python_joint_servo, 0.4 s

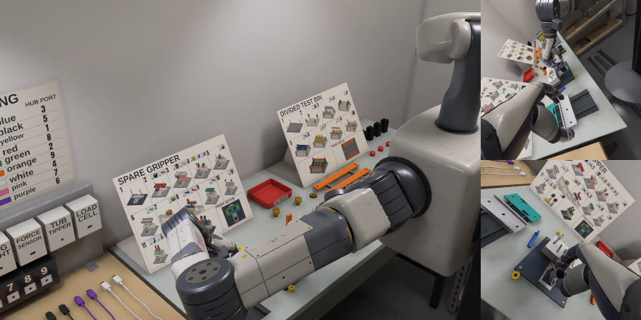R joints 13 14 -56 113 -9 -85 50, 411 9 80, 0 0 -100, 99 14 0, 19, tips 21 29 124, 23 62 125, 6 64 126, -10 43 56, -22 42 51. L joints 48 76 -69 108 110 -56 -68, 415 296 169, 0 0 -100, -9 100 0, 65, tips 15 -7 125, 24 -87 126, 7 -86 126, -10 -40 66, -21 -39 59. Torso joints 817. Base. Camera -325 947 1059, 63 -60 -50, -69 -72 0
right.servo_j([0.230, 0.244, -0.982, 1.976, -0.160, -1.478, 0.875])
right.gripper.move(0.019)
right.move_thumb(0.021, 0.029, 0.124)
right.move_index(0.023, 0.062, 0.125)
right.move_middle(0.006, 0.064, 0.126)
right.move_ring(-0.010, 0.043, 0.056)
right.move_little(-0.022, 0.042, 0.051)
left.servo_j([0.840, 1.318, -1.199, 1.879, 1.915, -0.975, -1.188])
left.gripper.move(0.065)
left.move_thumb(0.015, -0.007, 0.125)
left.move_index(0.024, -0.087, 0.126)
left.move_middle(0.007, -0.086, 0.126)
left.move_ring(-0.010, -0.040, 0.066)
left.move_little(-0.021, -0.039, 0.059)
torso.move(0.817)
base.move(0.000, 0.000, 0.000)

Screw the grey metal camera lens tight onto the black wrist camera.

right.servo_j([0.190, 0.149, -0.974, 1.937, -0.338, -1.617, 1.056])
right.gripper.move(0.001)
right.move_thumb(0.018, 0.042, 0.120)
right.move_index(0.022, 0.055, 0.123)
right.move_middle(0.006, 0.053, 0.122)
right.move_ring(-0.011, 0.043, 0.056)
left.servo_j([0.840, 1.319, -1.199, 1.885, 1.911, -0.972, -1.182])
left.gripper.move(0.064)
left.move_index(0.024, -0.086, 0.126)
left.move_middle(0.007, -0.087, 0.126)
left.move_little(-0.021, -0.039, 0.058)
